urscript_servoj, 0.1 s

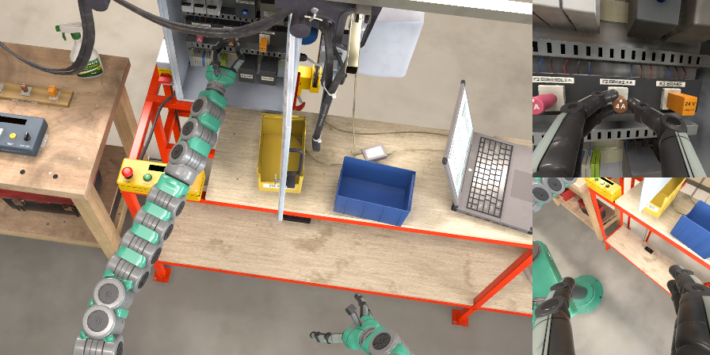R joints 23 -2 19 20 2 33 10, 407 -347 1257, 37 52 -77, 84 -54 3, 126, tips 0 -75 146, 12 74 147, -12 74 147. L joints 14 26 -10 -2 -50 5 141, 1088 225 1312, 98 8 19, 8 -100 0, 12, tips 0 15 145, 12 -12 146, -12 -16 146. Camera -39 -298 2731, 45 16 -88, 36 -93 2
servoj([0.4036, -0.0366, 0.3252, 0.3443, 0.0285, 0.5720, 0.1823]) # right
rq_move(0) # right
set_thumb([0.000, -0.075, 0.146]) # right
set_index([0.012, 0.074, 0.147]) # right
set_middle([-0.012, 0.074, 0.147]) # right
servoj([0.2459, 0.4526, -0.1757, -0.0367, -0.8765, 0.0836, 2.4657]) # left
rq_move(232) # left
set_thumb([0.000, 0.015, 0.145]) # left
set_index([0.012, -0.012, 0.146]) # left
set_middle([-0.012, -0.016, 0.146]) # left

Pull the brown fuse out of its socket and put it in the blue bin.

servoj([0.2510, 0.4529, -0.1788, -0.0372, -0.8766, 0.0843, 2.4661]) # left
rq_move(255) # left
set_thumb([0.000, -0.009, 0.132]) # left
set_index([0.012, 0.007, 0.137]) # left
set_middle([-0.012, 0.001, 0.139]) # left
